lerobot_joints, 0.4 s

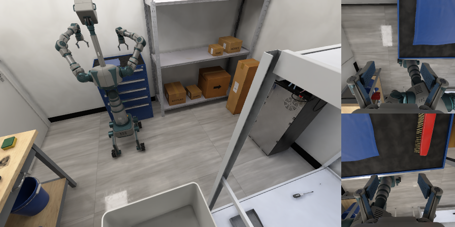R joints 155 38 -117 91 -51 98 -132, 468 -212 1163, 8 0 -100, -3 -100 0, 85. L joints 160 24 -134 66 -38 106 -153, 500 236 1229, 0 0 -100, 0 -100 0, 96. Torso joints 241. Base. Camera -1534 -319 1785, 73 -16 -67, -25 -97 -3
{"right_j1.pos": 154.7, "right_j2.pos": 37.9, "right_j3.pos": -116.5, "right_j4.pos": 91.2, "right_j5.pos": -51.1, "right_j6.pos": 98.0, "right_j7.pos": -132.0, "right_grip.pos": 89, "left_j1.pos": 160.2, "left_j2.pos": 24.3, "left_j3.pos": -133.9, "left_j4.pos": 66.0, "left_j5.pos": -37.8, "left_j6.pos": 105.5, "left_j7.pos": -153.3, "left_grip.pos": 100, "t1.pos": 241.4, "forward.pos": 0.0, "left.pos": 0.0, "turn_left.pos": 0.0}

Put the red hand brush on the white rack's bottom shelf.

{"right_j1.pos": 149.1, "right_j2.pos": 44.8, "right_j3.pos": -117.6, "right_j4.pos": 92.3, "right_j5.pos": -63.7, "right_j6.pos": 91.7, "right_j7.pos": -135.7, "right_grip.pos": 82, "left_j1.pos": 160.3, "left_j2.pos": 24.2, "left_j3.pos": -133.9, "left_j4.pos": 65.8, "left_j5.pos": -37.7, "left_j6.pos": 105.7, "left_j7.pos": -153.3, "left_grip.pos": 100, "t1.pos": 240.4, "forward.pos": 0.0, "left.pos": 0.1, "turn_left.pos": 0.0}
